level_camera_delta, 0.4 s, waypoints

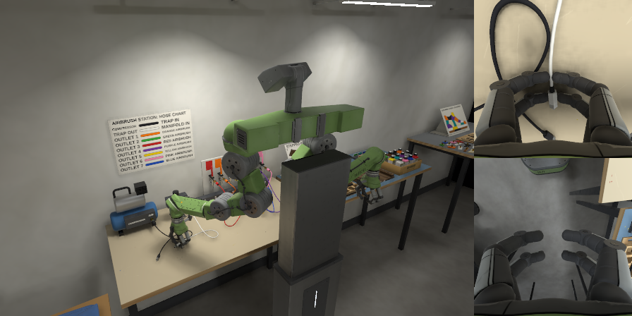R 657 787 1260, 0 100 0, -41 0 91, 25, tips 18 -21 131, 18 21 130, -18 21 131, -18 -21 131. L -320 982 1185, 1 100 1, 76 0 -65, 2, tips 18 5 131, 18 -12 132, -18 -14 131, -18 15 130. Base. Camera 982, -1 39 92, 100 3 0

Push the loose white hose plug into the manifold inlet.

R500500500500500500499t500500500i500501500m500500500r500499500 L501480500500500500498t500490492i500517489m500515492r500485492 B500500500
